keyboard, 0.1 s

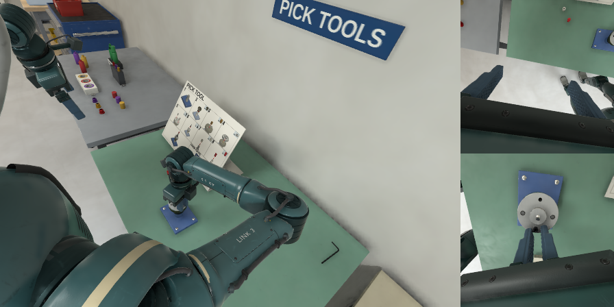R -85 646 429, 0 100 0, 54 0 84, 14. L -396 368 559, 9 95 28, 57 19 -80, 110. Base. Camera 747, 8 68 73, 99 -11 0

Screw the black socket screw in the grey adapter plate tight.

R> a1 s1 e8 x14
